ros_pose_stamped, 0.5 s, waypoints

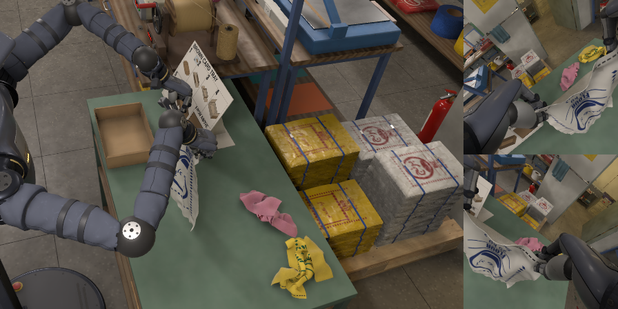R 597 -123 1242, -2 10 -99, 99 12 0, 0, tips 15 43 125, 26 51 126, 6 49 126, -10 43 56, -22 42 51. L 598 71 1243, -1 -10 -99, -99 13 0, 0, tips 14 -39 125, 25 -47 125, 6 -48 126, -10 -43 56, -22 -42 51. Base. Camera 226 -1037 2270, 33 62 -72, 93 -36 11
right_pose: {position: {x: 0.5973, y: -0.1233, z: 1.2421}, orientation: {x: -0.663, y: -0.747, z: -0.033, w: 0.040}}
right_gripper: {position: 0.0000}
right_thumb: {thumb_x: 0.0154, thumb_y: 0.0435, thumb_z: 0.1248}
right_index: {index_x: 0.0256, index_y: 0.0513, index_z: 0.1260}
right_middle: {middle_x: 0.0058, middle_y: 0.0489, middle_z: 0.1264}
right_ring: {ring_x: -0.0101, ring_y: 0.0427, ring_z: 0.0557}
right_little: {little_x: -0.0218, little_y: 0.0416, little_z: 0.0511}
left_pose: {position: {x: 0.5978, y: 0.0708, z: 1.2432}, orientation: {x: 0.660, y: -0.749, z: 0.035, w: 0.039}}
left_gripper: {position: 0.0000}
left_thumb: {thumb_x: 0.0143, thumb_y: -0.0386, thumb_z: 0.1252}
left_index: {index_x: 0.0246, index_y: -0.0475, index_z: 0.1248}
left_middle: {middle_x: 0.0063, middle_y: -0.0482, middle_z: 0.1260}
left_ring: {ring_x: -0.0098, ring_y: -0.0427, ring_z: 0.0558}
left_little: {little_x: -0.0216, little_y: -0.0415, little_z: 0.0510}
base: {forward: 0.0000, left: 0.0000, turn_left: 0.000}

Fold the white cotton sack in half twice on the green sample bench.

right_pose: {position: {x: 0.5194, y: -0.1311, z: 1.2524}, orientation: {x: -0.672, y: -0.738, z: 0.043, w: 0.034}}
right_thumb: {thumb_x: 0.0175, thumb_y: 0.0680, thumb_z: 0.1137}
right_index: {index_x: 0.0207, index_y: 0.0383, index_z: 0.1211}
right_middle: {middle_x: 0.0048, middle_y: 0.0357, middle_z: 0.1188}
right_ring: {ring_x: -0.0106, ring_y: 0.0421, ring_z: 0.0560}
right_little: {little_x: -0.0212, little_y: 0.0407, little_z: 0.0519}
left_pose: {position: {x: 0.5208, y: 0.0794, z: 1.2533}, orientation: {x: 0.671, y: -0.740, z: -0.042, w: 0.031}}
left_thumb: {thumb_x: 0.0179, thumb_y: -0.0661, thumb_z: 0.1138}
left_index: {index_x: 0.0202, index_y: -0.0371, index_z: 0.1204}
left_middle: {middle_x: 0.0047, middle_y: -0.0356, middle_z: 0.1191}
left_ring: {ring_x: -0.0099, ring_y: -0.0422, ring_z: 0.0560}
left_little: {little_x: -0.0211, little_y: -0.0410, little_z: 0.0514}
